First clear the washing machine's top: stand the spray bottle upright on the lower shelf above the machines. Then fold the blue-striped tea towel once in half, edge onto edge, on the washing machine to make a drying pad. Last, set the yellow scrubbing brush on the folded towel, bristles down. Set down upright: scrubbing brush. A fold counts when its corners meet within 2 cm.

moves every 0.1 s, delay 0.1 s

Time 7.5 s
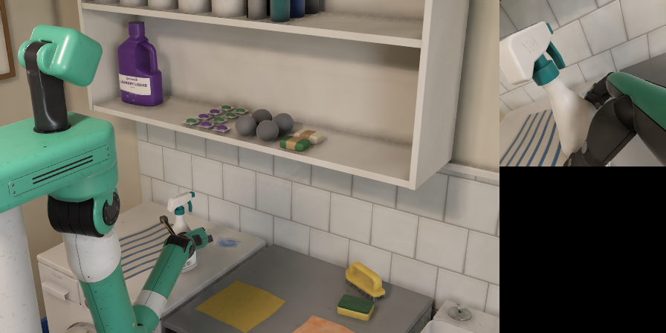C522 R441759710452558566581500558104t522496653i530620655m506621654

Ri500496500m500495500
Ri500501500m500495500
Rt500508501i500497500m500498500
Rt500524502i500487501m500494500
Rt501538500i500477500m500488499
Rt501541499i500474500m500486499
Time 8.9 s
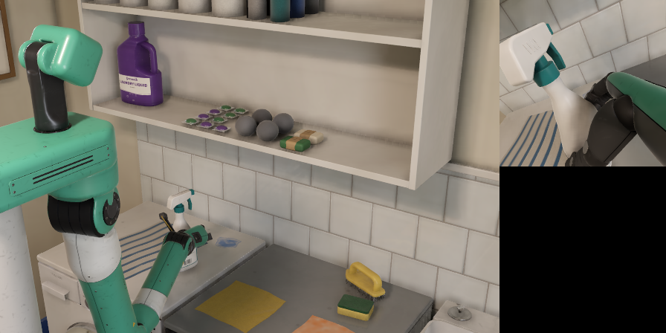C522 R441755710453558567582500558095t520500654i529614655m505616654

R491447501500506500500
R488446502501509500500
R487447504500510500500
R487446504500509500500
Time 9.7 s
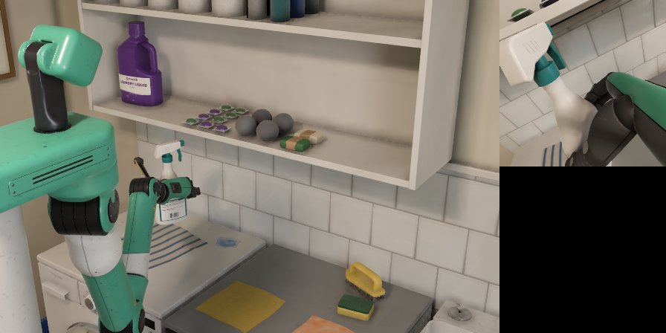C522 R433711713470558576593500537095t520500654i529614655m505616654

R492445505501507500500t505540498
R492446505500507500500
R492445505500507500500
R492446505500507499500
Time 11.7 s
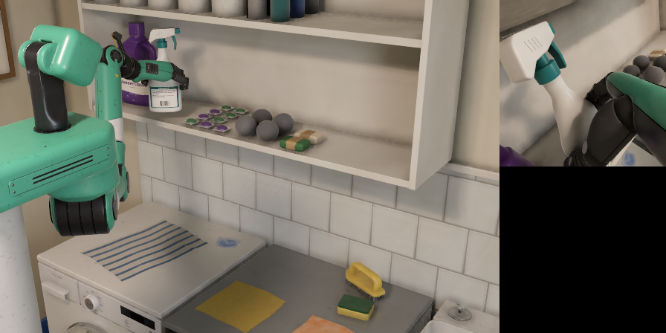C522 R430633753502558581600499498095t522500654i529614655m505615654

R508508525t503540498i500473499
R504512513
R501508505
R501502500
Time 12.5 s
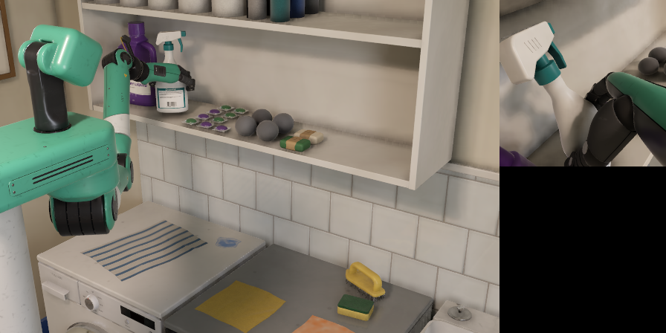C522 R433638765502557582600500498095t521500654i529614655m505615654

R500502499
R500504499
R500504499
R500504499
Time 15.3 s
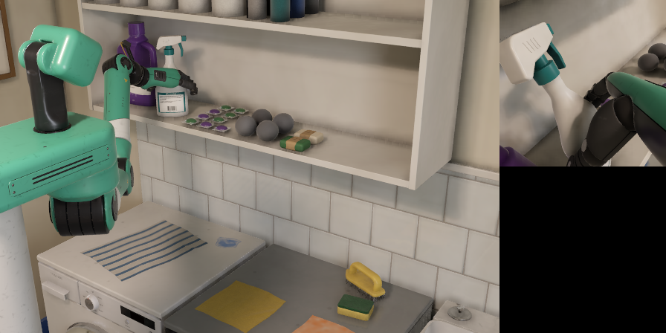C522 R432641765502557582600500498119t521486652i529629653m506630654

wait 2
R500499495
R500499484
R499499472
R498499463
R497500459499500501500t500510501i500491501m500495500
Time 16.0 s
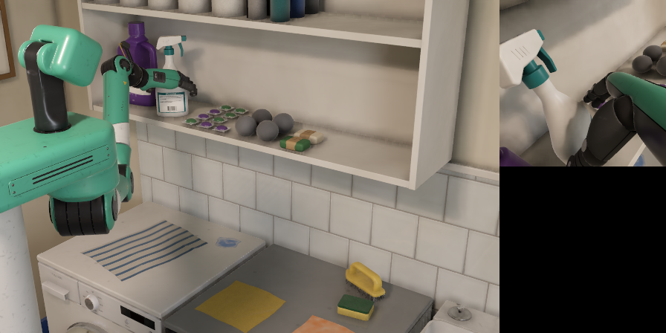C522 R432641758502557582600500498119t521486652i529629653m506630654

R497505458498500501500t500515501i500486501m500489500
R494514461496501500500t500515501i500486501m500488500
R490527467493501500500t500513500i500488500m500488500
R488537472491500500500t500512500i500488500m500488500
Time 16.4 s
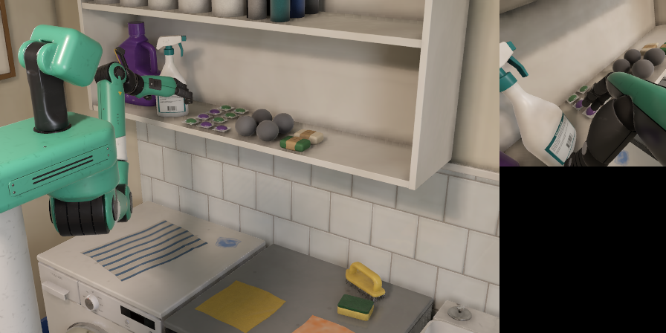C522 R431643740501559581600500498097t521501653i529616655m506620654

R488542475491500500500t500506500i500496500m500488500
R487543476490500501500t500505500i501495500m500495500
R486543476490500501500m500495500
R486543477490500500500t500507500i500495500m500498500
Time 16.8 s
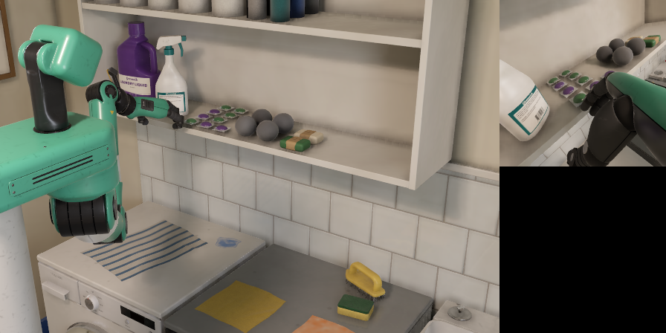C522 R426661728501568573600500498075t521511653i530606655m506607654

R486544478490499500500t500501500i500499500
R488545481490498500500t500499500m500498500
R487547486489496499500
R487547494489493497500
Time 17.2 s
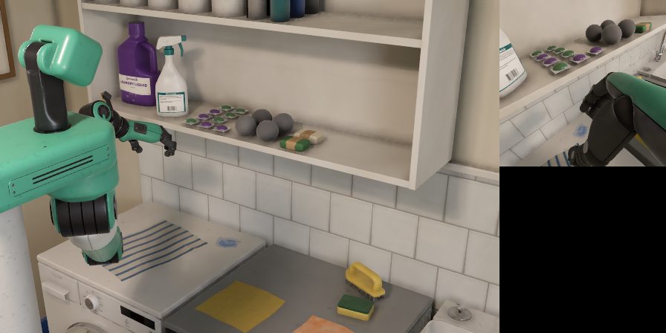C522 R420680718500577563600500500069t521514653i530603655m506604654

R490546502489489497500
R491544508489487497500
R493541513490486496500
R493537516491485495500
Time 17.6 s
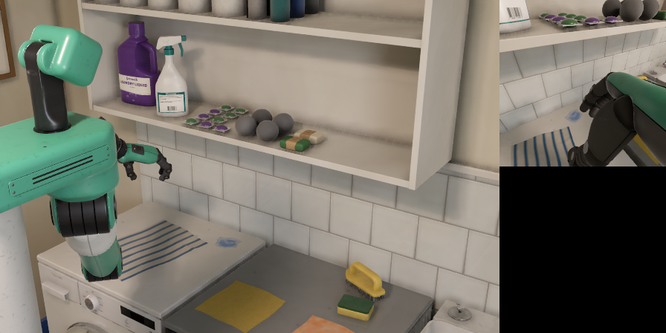C522 R415701718496587549599496515070t521513653i530603655m506603654

R494536517492484496500
R494536518492484496500
R494535518492485496500
R493535519493485496500
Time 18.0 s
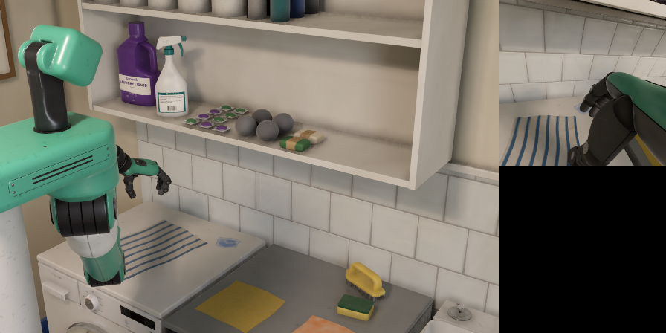C522 R412718724493593535592492538070t521513653i530603655m506603654

R493535519493485496500
R494535518492485496500
R494535518492485496500
R493536519493484496500
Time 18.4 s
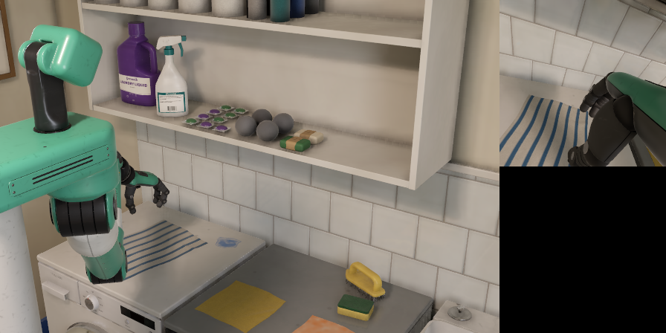C522 R409734732493598521580493559070t521513653i530603655m506603654

R492536519493484496500
R493535518493485497500
R493533517493486497500
R495528515495488497500
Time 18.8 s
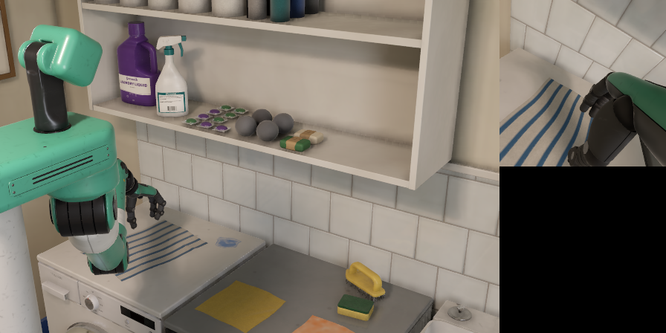C522 R405751739496600507564497577070t521513653i530603655m506603654

R496520512497491498500
R498512508498494499500
R499505504
hold
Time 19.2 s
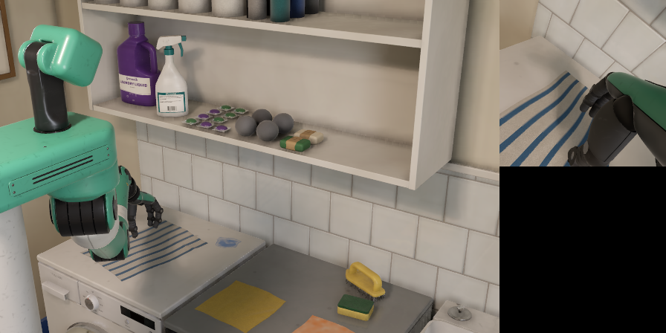C522 R404761743500600499552501585070t521513653i530603655m506603654

R500499500501500500500
hold
R499504501
R499513504
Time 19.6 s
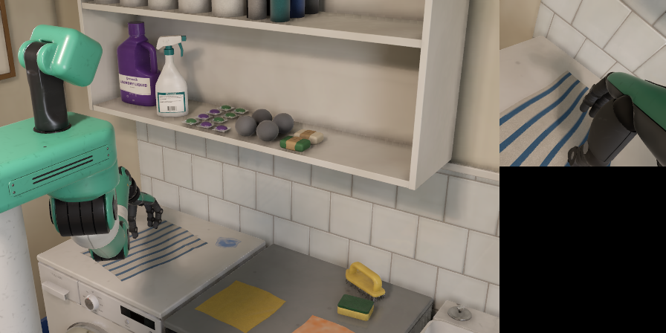C522 R404761744500600500552500586070t521513653i530603655m506603654

R498523506
R498529506
R499529504
R500523502
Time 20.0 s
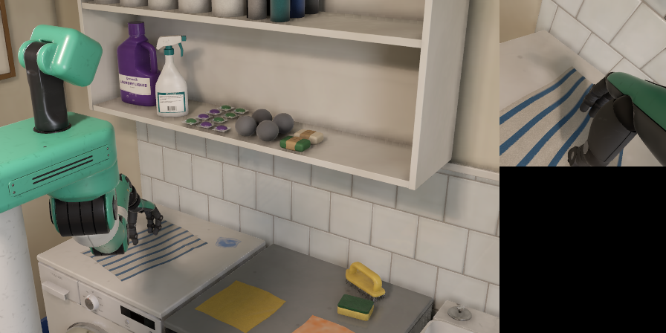C522 R403770746500600499552501586070t521513653i530603655m506603654

R500516501
R500507501
hold
hold
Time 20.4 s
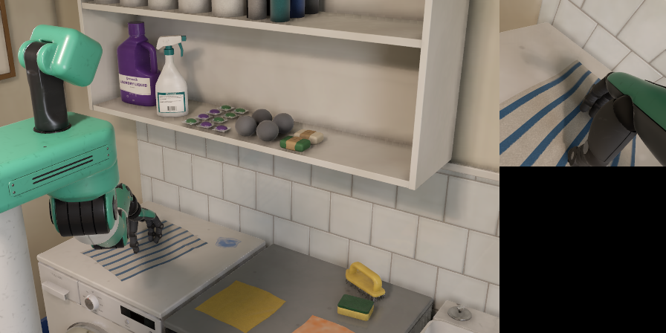C522 R403777747500600500552500586070t521513653i530603655m506603654

hold
hold
R500501500
R500502500
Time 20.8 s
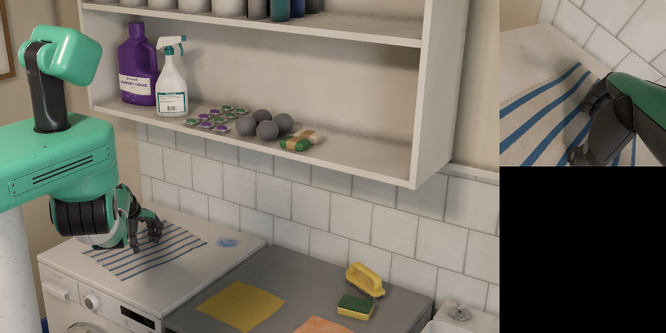C522 R403777747500600500552500586070t521513653i530603655m506603654

R501502499
R506502492500497500500
R513502483500493500500
R519502476500490500500
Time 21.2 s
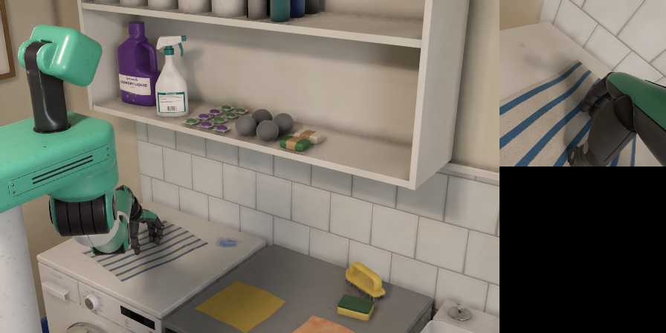C522 R405778744500600500549500587070t521513653i530603655m506603654

R522502473499488500500
R524503471499487500500
R524503471499487500500
R523503471499488501500
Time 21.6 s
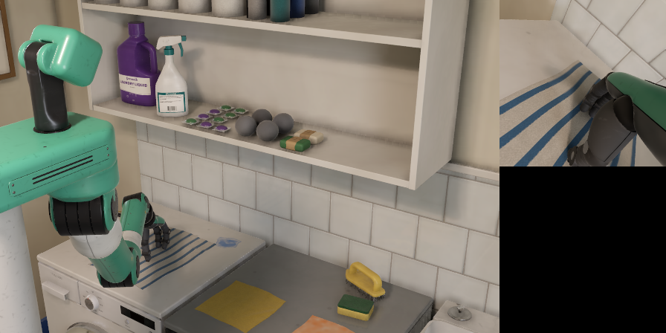C522 R414778733500600501532499595070t522513653i530603655m506603654

R522503472499488501500
R519503475499490500500
R515503481499492500500
R509503489i499500500
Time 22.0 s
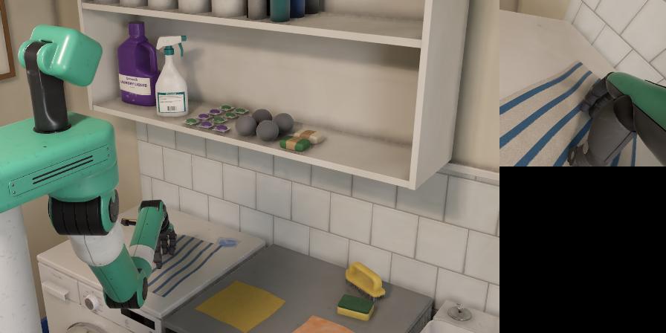C522 R423778722500600501517499599070t522513653i530603655m506603654

Rm499501500
Rt499499500
hold
R500501499t500502500i500498500m500498500
R501492499t500508500i500492500m500492500
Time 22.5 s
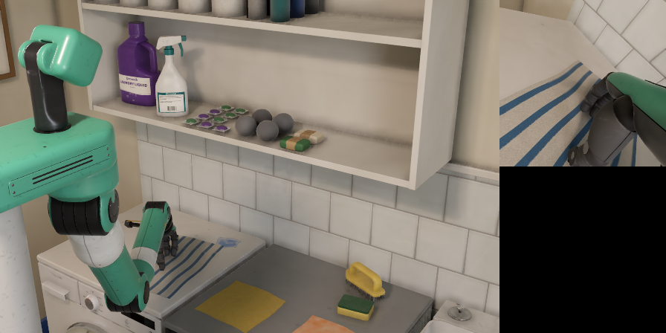C522 R425778721500600500514500599070t521513653i529603655m505603654

R503481501t500512500i500488500m500488500
R514473508500503500500t500511500i501489500m500489500
R528474514500506500500t501511499i500493499m500497499
R539482519500508500500t500498500i500499500m500499500
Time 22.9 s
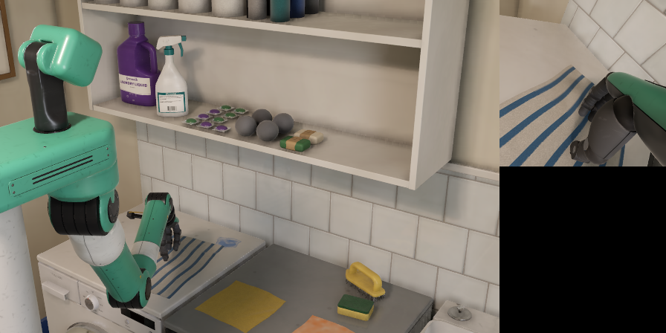C522 R429770723500600500517500598046t521525653i530591655m505591654

R544492521500509500500t499500500i500499500m500498500
R547496522500510500500t500510498i500492499m500495499
R547496522500510500500t500501500i500499500m500499500
R545497522500510499500t501506499i500496499m500498500
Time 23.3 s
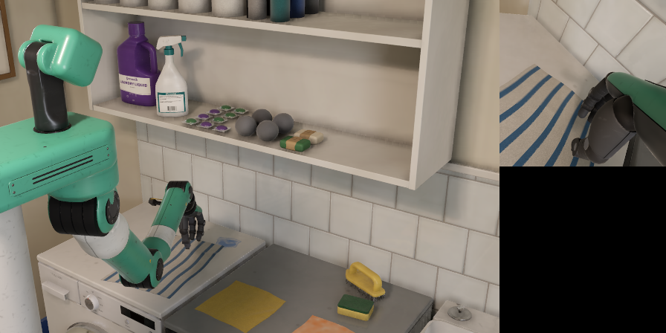C522 R448766732499600499531501595035t521531652i530586654m505588653

R542497521501510499500t500495501i500504501m500501501
R533497516501507499500
R523498511501505499500
R512499506
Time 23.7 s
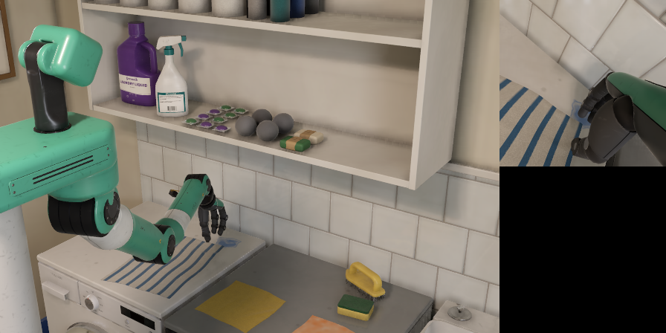C522 R465765741499600499542501591041t521528653i530589655m505589654

hold
hold
hold
R498508502
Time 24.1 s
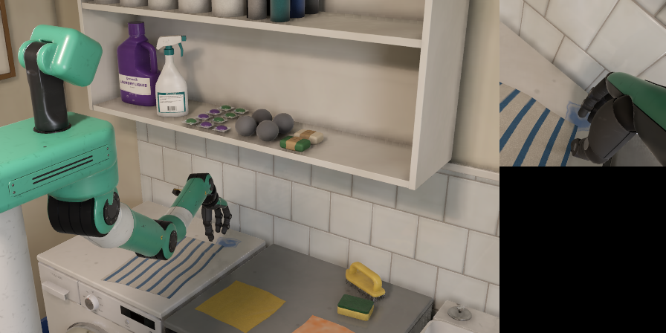C522 R466765742500600500544500590042t521527653i530589655m505589654

R496517504
R495522504
R496522503
R498520502
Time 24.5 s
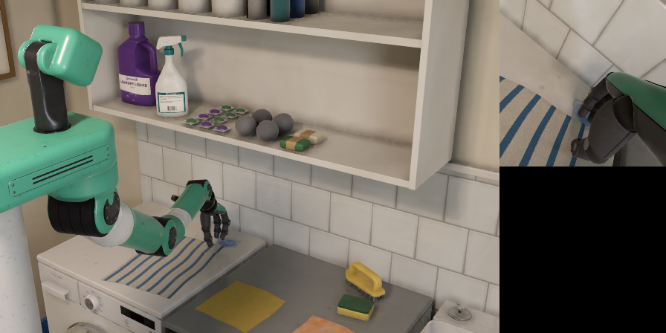C522 R465772743500600499544500590042t521527653i530589655m505589654

R500515500
R500507499
R500502500
hold
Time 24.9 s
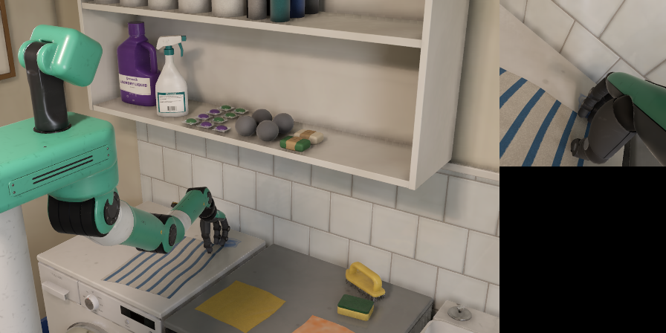C522 R465778743500600500544500590042t521527653i530589655m505589654

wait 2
R500501500
R500503500
R500504500
R500505499
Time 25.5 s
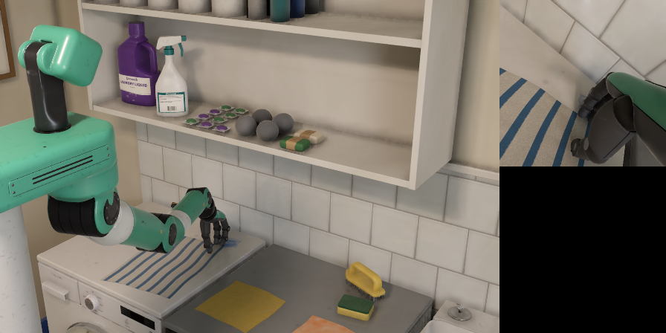C522 R465778744500600500544500590041t521527653i530588655m505589654

hold
Rt500503500i500498500m500498500
R499505497t500505500i500496500m500495500
R498505496i500496500
R498505496t500505500i500496500m500495500
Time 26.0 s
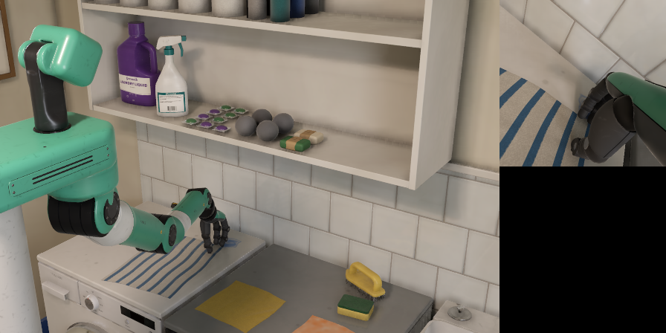C522 R465778743500600501544499590036t521529653i529586654m505586654

R498505496t500504500i500496500m500495500
R498505495t500504500i500496500m500495500
R498505495t500504500i500496500m500495500
R498505496t500504500i500496500m500495500
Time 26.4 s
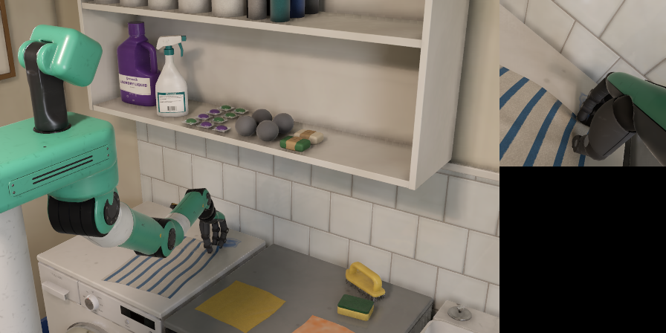C522 R464778742500600501544499590026t521534653i529581654m506579654

R498505496t500504500i500496500m500495500
R498505495t500504500i500496500m500495500
R498505495t500504500i500496500m500495500
R498505495t500504500i501496500m500495500
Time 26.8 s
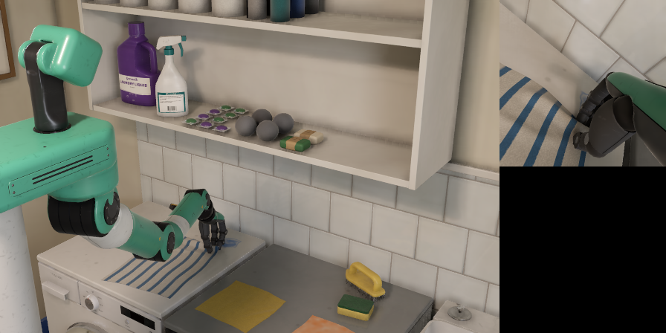C522 R463778741500600501544499590016t522539653i529576654m506573654

R498505496t500504500i501496500m500495500
R498505496t500504500i500496500m500495500
R498505495t499504500i500496500m500495500
R498505495t500504500i500496500m500495500
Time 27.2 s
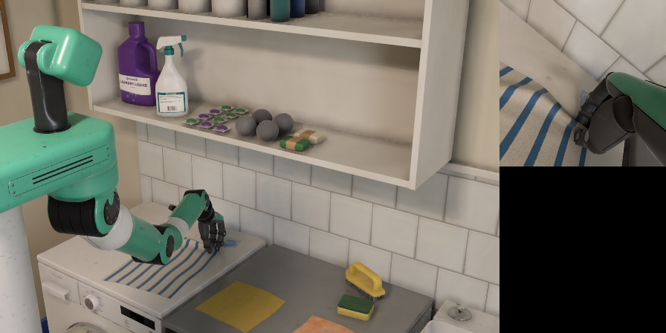C522 R463778740500600501544499590005t522544653i530571654m506567654

R498506496t499504500i500496500m500495500
Rt499503500i500496500m500496500
R499505497t499504500i500496500
Rt499505500i500495500
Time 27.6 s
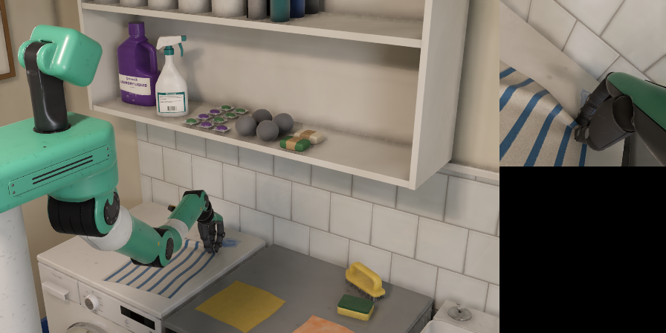C522 R463778739500600501544499590000t522547653i530567655m505562655

Rt500502500i500499500
R499506498t501516494i499489495m501494497
Rt503531487i499479491m501489494
Rt505540481i499473487m502486492
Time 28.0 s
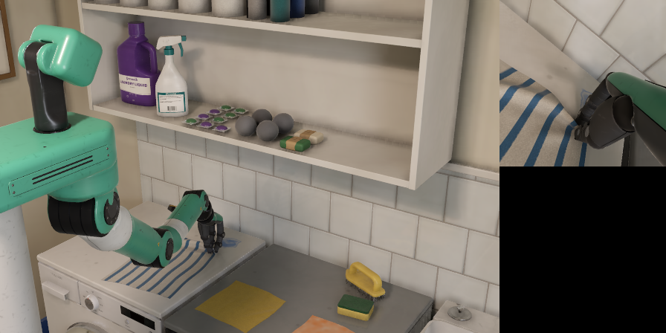C522 R463778739500600500544500590000t522548654i530566655m506561655

hold
Rm503489494
hold
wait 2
R499494496
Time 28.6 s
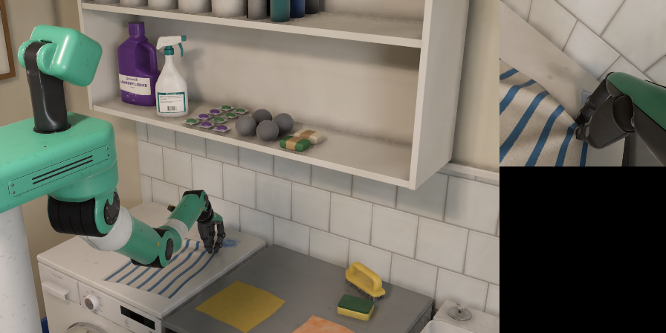C522 R462778739500600500544500590000t520549653i530565655m504559654

R498482494
R496469492501500499500
R494463488503501498500
R491462481505502498500
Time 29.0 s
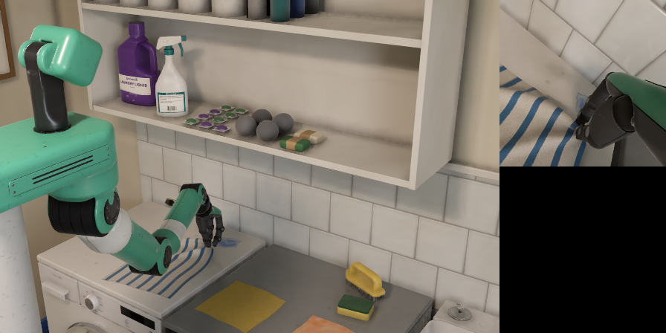C522 R461768736501600502544498590000t520549653i529565655m504560654

R488464475506502497500
R486468469508504495500
R484473466510505493500
R483482465511506492500
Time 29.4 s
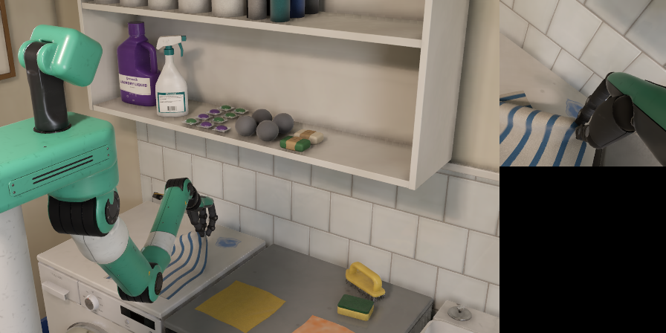C522 R456753725507599514548484586000t520549653i529565655m504560654

R483491465511507492500
R483497466511507492500t506538481
R484501467511507491500
R484507467511507491500
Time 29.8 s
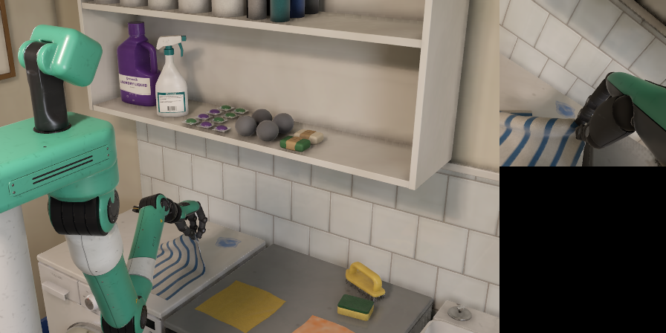C522 R450749710521593530553463576000t520549653i529565655m504560654

R483513466511507491500
R484519466511506490500
R484523467511504490500
R484526469510503491500
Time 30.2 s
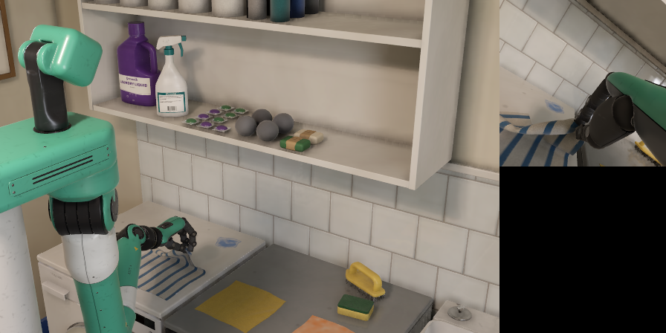C522 R444755696536583543553444563000t520549653i529565655m504560654

R485529471510503491500
R487529474508502492500
R488527477507501494500
R490526481506501495500
